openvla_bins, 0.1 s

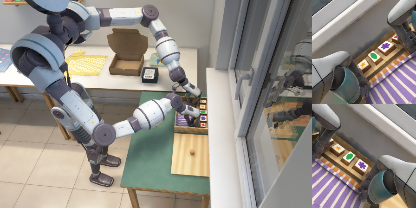R 229 122 1602, 6 71 70, 100 -1 -7, 0, tips 19 45 154, 30 60 154, 4 58 153. L 257 -6 1729, 6 70 72, -96 -14 22, 0, tips 22 -47 151, 30 -55 152, 7 -58 153. Camera 1270, -5 -70 -71

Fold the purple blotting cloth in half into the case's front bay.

128 126 126 128 128 128 1 128 128 128 128 128 128 128 128 128 128 126 126 128 128 128 0 128 128 128 128 128 128 128 128 128
